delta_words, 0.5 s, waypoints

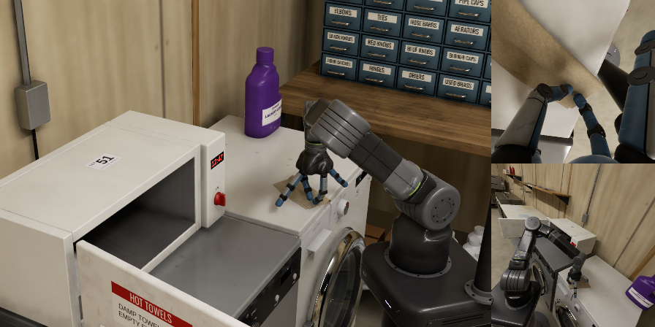R 208 979 1768, 1 100 -1, 53 -1 -85, 8, tips 0 -12 147, 113 0 131, 0 12 147, -115 0 129. Camera 1845, 1 44 90, 100 -2 0

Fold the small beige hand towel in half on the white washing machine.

R right 38 down 1 away 25 tipnear 1 ccw 24 open 4t500499501i502500498m501503501r499500500
